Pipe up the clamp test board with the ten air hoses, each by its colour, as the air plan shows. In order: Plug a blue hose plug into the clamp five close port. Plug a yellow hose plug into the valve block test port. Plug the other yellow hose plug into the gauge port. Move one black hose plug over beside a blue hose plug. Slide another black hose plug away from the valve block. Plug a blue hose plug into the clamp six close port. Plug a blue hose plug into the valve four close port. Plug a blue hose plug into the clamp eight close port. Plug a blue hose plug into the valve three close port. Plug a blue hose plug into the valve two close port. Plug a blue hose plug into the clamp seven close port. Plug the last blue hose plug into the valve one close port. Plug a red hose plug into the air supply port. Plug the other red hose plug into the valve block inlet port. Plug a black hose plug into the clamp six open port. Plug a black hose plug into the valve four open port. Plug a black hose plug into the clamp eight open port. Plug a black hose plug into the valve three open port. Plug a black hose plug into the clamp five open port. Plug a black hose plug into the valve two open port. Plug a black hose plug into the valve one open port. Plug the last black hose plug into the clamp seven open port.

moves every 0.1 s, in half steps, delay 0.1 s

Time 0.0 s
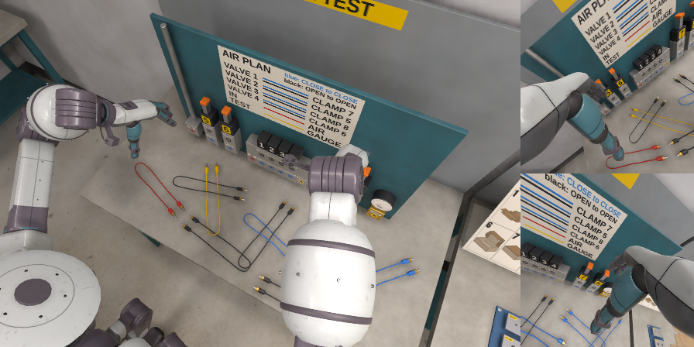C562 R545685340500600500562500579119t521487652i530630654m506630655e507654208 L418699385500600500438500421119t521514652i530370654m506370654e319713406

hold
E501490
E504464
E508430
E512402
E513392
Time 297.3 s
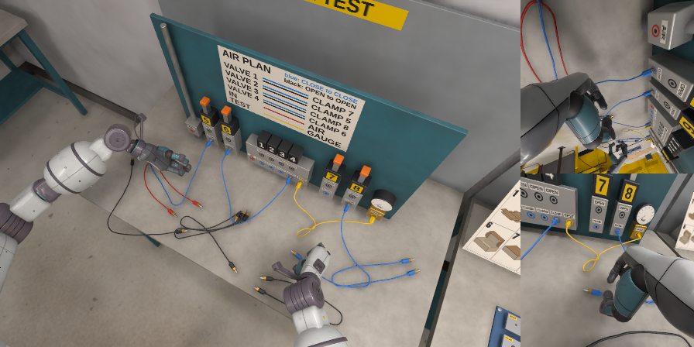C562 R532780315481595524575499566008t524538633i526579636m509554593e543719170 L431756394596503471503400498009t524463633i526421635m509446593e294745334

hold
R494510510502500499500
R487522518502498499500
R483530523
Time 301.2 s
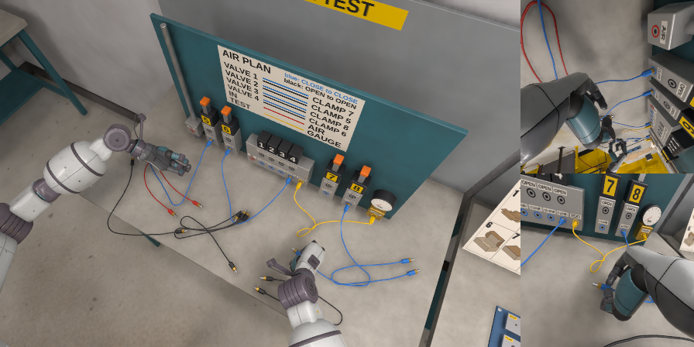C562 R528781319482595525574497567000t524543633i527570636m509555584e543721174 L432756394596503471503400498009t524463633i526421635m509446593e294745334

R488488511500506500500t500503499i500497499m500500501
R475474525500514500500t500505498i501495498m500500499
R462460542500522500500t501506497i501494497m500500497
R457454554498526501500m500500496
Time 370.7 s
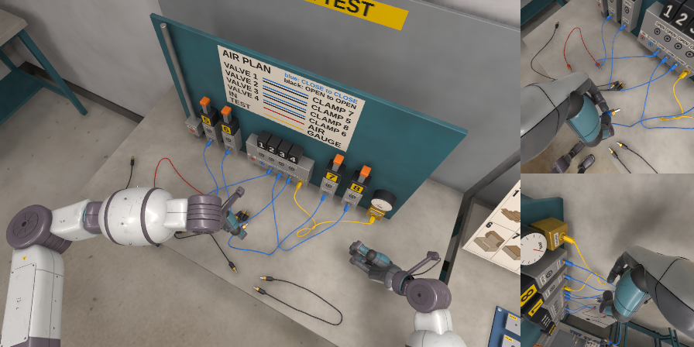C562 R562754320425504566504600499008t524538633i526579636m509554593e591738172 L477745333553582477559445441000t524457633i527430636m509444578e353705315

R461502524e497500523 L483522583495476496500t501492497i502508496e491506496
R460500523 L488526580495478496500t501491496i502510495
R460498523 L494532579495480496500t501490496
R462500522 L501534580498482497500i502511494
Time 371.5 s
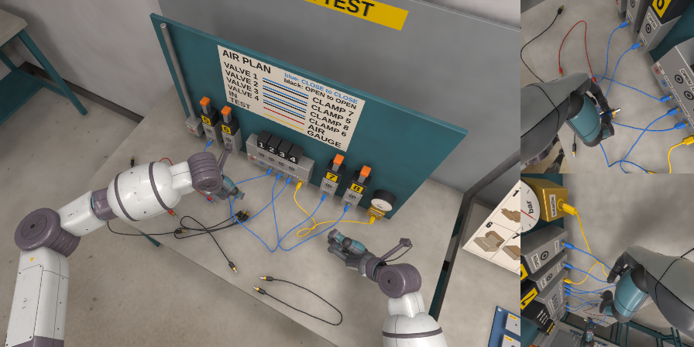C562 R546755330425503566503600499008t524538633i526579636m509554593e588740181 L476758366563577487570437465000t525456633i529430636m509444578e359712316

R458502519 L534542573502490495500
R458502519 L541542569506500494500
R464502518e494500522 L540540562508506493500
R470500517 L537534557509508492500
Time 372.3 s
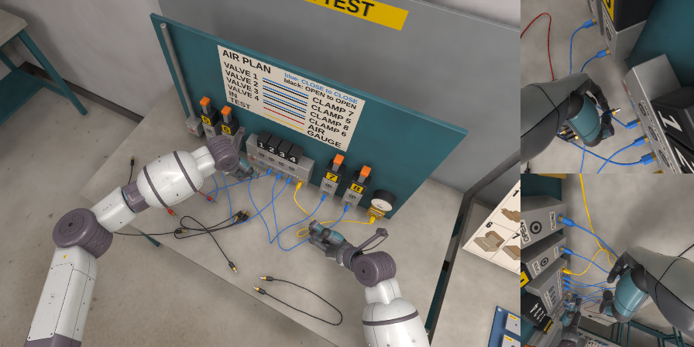C562 R533755337425504566503600499008t524538633i526579636m509554593e586741188 L489771389569572489564433463000t525456633i529430636m509444578e376719318

Lt501493497i500508496
Lt501496498i499505497
L503498501500500500500
L508500509493498504500
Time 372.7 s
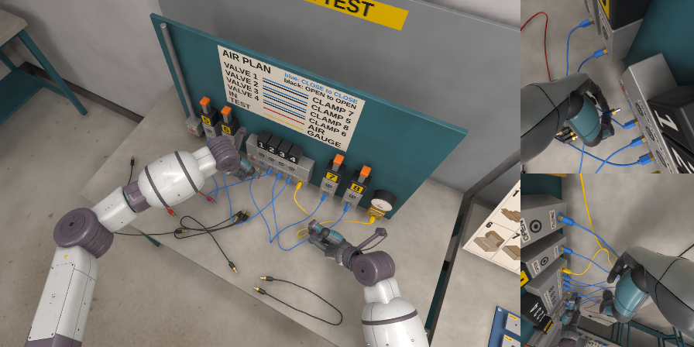C562 R533755337425504566503600499008t524538633i526579636m509554593e586742188 L489771389569572490564433462000t525456633i528430636m509444578e375718319

L513500515488494507500
L514500517490496506500
L511502515t501494497i501506496
L507500512t501493497i501507496
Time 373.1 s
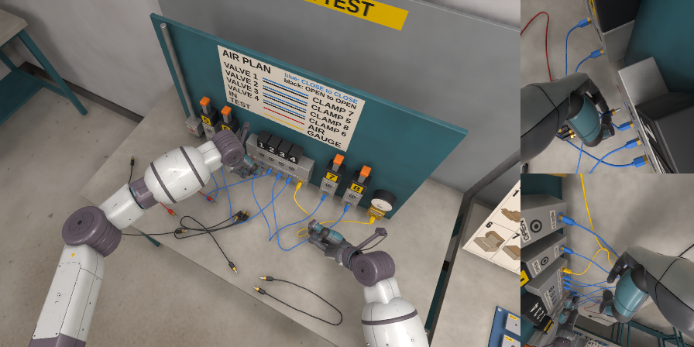C562 R533755337425504566503600499008t524538633i526579636m509554593e586742188 L491772392567573487567433468000t525457633i527430636m509444578e383717320

L505498509t501495498i501505497
L504498507
L504500507
L504500507
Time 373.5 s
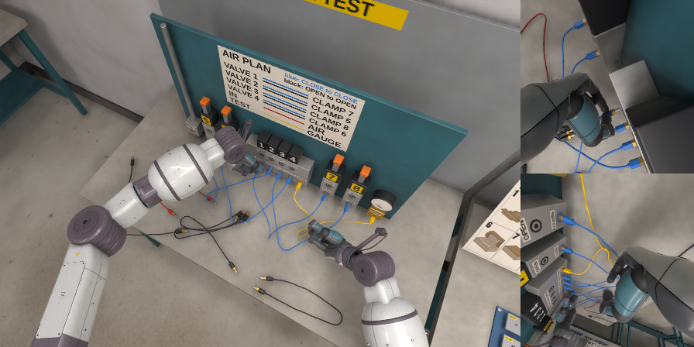C562 R533755337425504566503600499008t524538633i526579636m509554593e586742188 L492771394567573487567433468000t525457633i527430636m509444578e386717320

L504500507
L501500506
Lt501494498i501506497
Lt501493497i501507496
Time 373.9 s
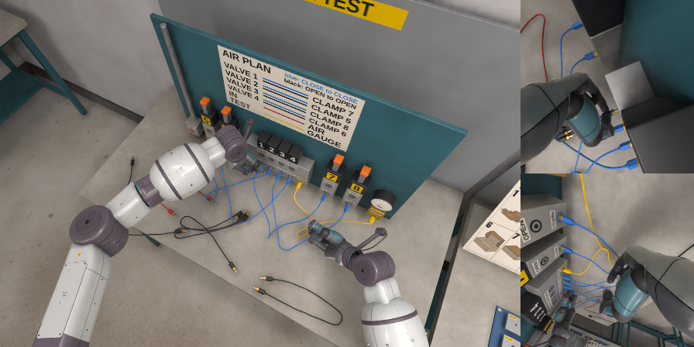C562 R533755336425504566503600499008t524538633i526579636m509554593e586742188 L493771395567573487567433468000t524457633i527430636m509444578e386717320

Lt502492496i502508495
Lt502491496i502510495
Lt502490495i502511494
L502498503
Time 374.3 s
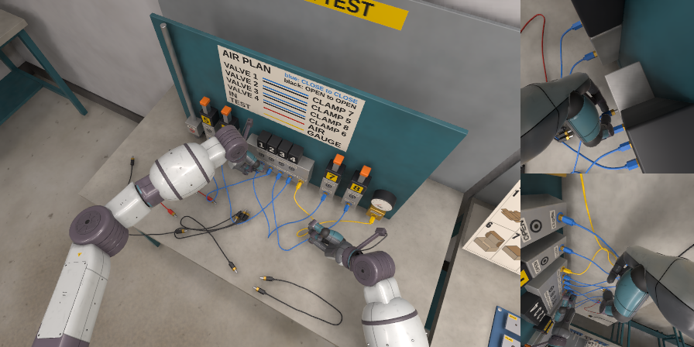C562 R533755336425504566503600499008t524538633i526579636m509554593e586742188 L493772395567573487567433468000t524456633i527430636m509444578e386717320

hold
L502498503
hold
hold
L498498497
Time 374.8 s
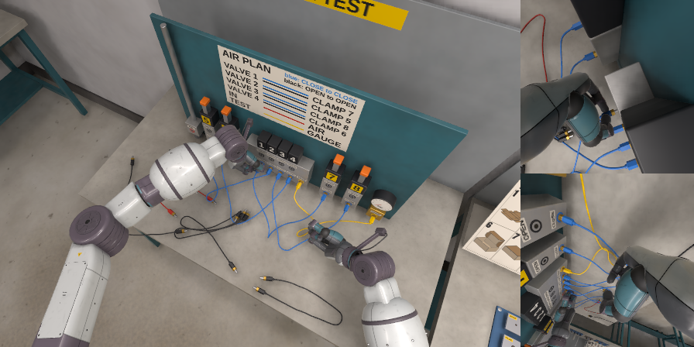C562 R533755336425504566503600499008t524538633i526579636m509554593e586742188 L493771395567573487567433468000t524456633i527430636m509444578e387717320

L494498490
L487500482t502491496i502509495
L485500478t502494498i501506497
L491500484t501495498i501505497
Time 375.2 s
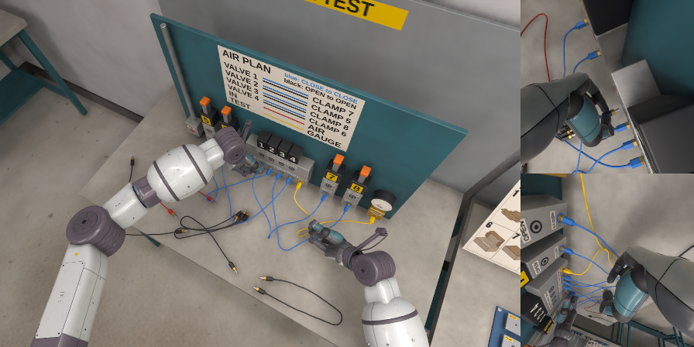C562 R533755337425504566503600499008t524538633i526579636m509554593e586742188 L491771392567573487567433468000t525456633i527430636m509444578e382717319

L496500493
hold
hold
L501500502509502495500
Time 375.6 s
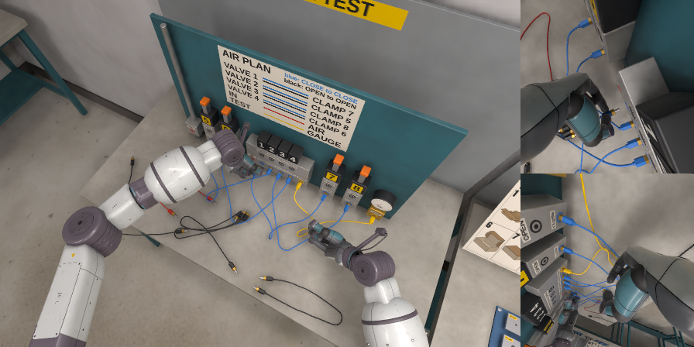C562 R533755337425504566503600499008t524538633i526579636m509554593e586742188 L490771391567573487567433468000t525456633i527430636m509444578e381717319

L501500506516502491500e472502495
L503502510512502493500t501495498i501506497
L507500512i501505497
L507504512
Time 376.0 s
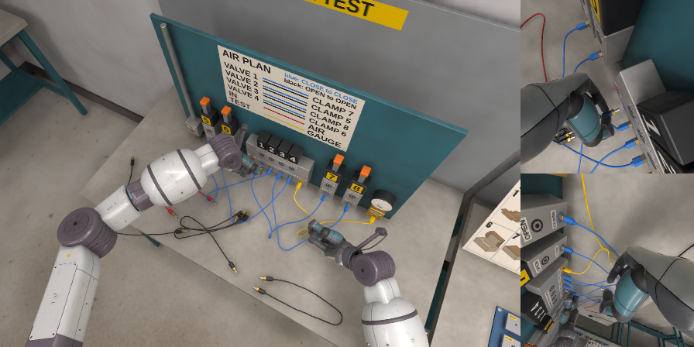C562 R533755336425504566504600499008t524538633i526579636m509554593e585741188 L491771393569571491564433462000t525456633i527430636m509444578e379718319

L506502510
L505498509
L504498507
L504498507
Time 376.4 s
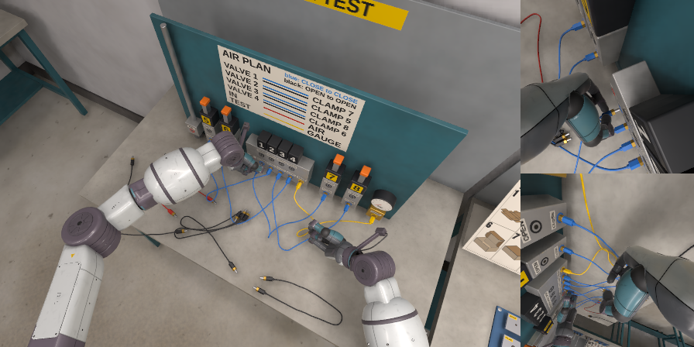C562 R533755337425504566503600499008t524538633i526579636m509554593e586741188 L492771395569571491564433462000t525456633i527430636m509444578e381718319

L501500506
L501500506
hold
Li501506497
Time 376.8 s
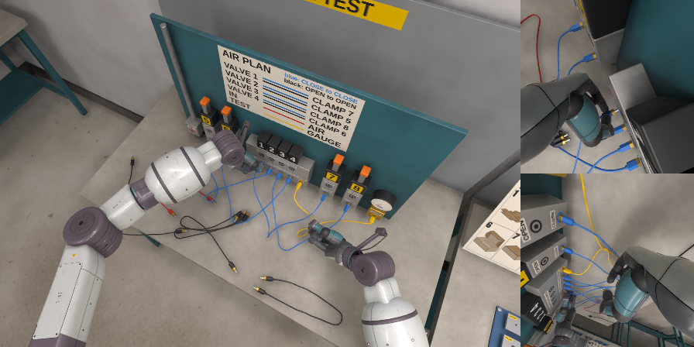C562 R533755337425504566503600499008t524538633i526579636m509554593e585741188 L493771396569571491564433462000t525456633i527430636m509444578e382718319

Lt501494497i501507496
Lt502491496i502509495m500500501
L501500502t502486493i503514492
L504500503t503482490i504518489
L506500506t503481490i504519488
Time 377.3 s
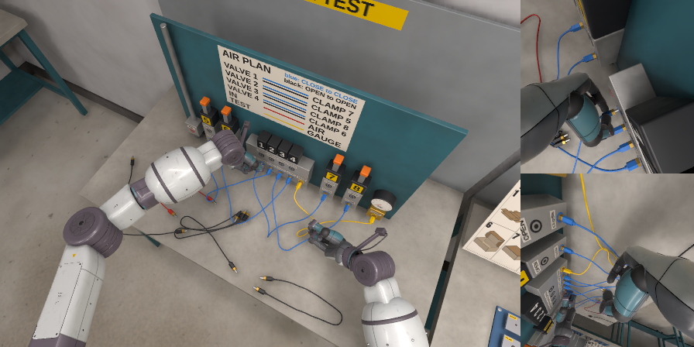C562 R533755337425504566503600499008t524538633i526579636m509554593e585741188 L493772396569571491564433462000t525456633i528430636m509444579e382718319

L506498506
L506500510m500500499
L507500512
L510498513
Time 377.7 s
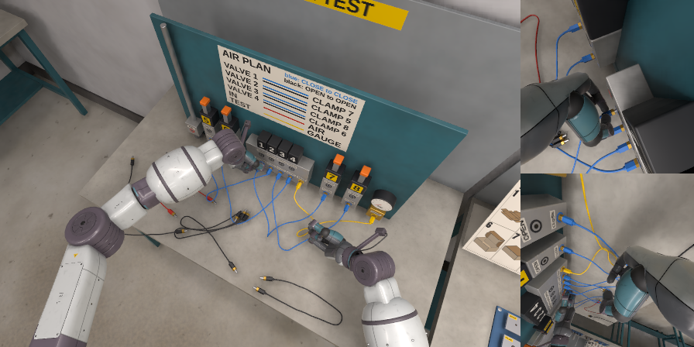C562 R533755336425504566503600499008t524538633i526579636m509554593e585741188 L493771397569572491564433462000t524456633i527430636m509444579e384718319

L511498515
L513498518
L510498517
hold
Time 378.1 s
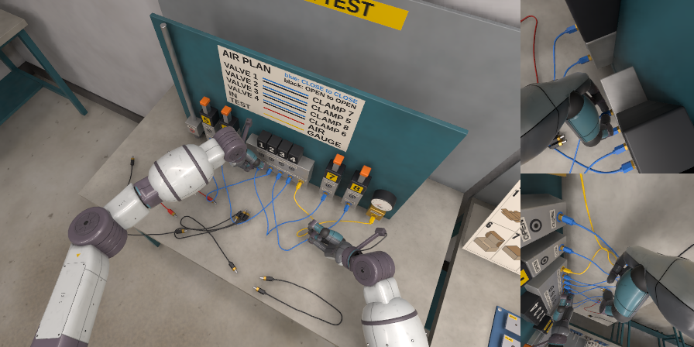C562 R533755336425504566504600499008t524538633i526579636m509554593e585741188 L494771399569572491564433463000t522455633i527430636m509444578e386717319

L508498514502500499500
hold
hold
L504498507
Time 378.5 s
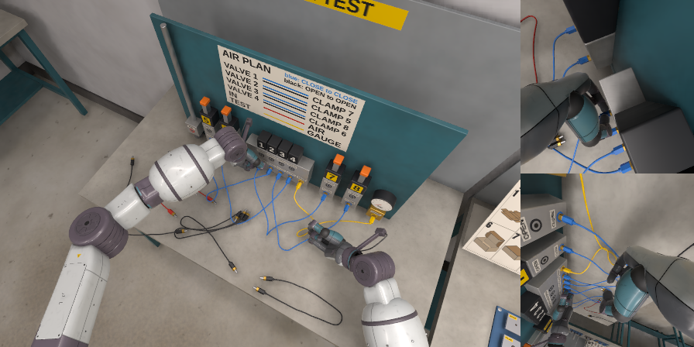C562 R533755336425504566504600499008t524538633i526579636m509554593e585741188 L494771399570571492564433463000t521455633i527429636m509444578e386718319

L504498503
L499500498
L497498495
hold
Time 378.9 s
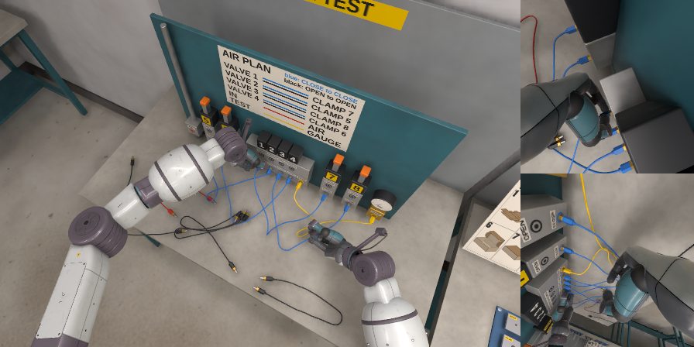C562 R533755337425504566503600499008t524538633i526579636m509554593e586741188 L494771399570571492564433462000t522455633i527430636m509444578e385718319

Lt504484491i504518489
hold
Lt504482490i504519488
Lt503486493i503515491
Lt501495498i501505498
Lt500501500i500499500
hold
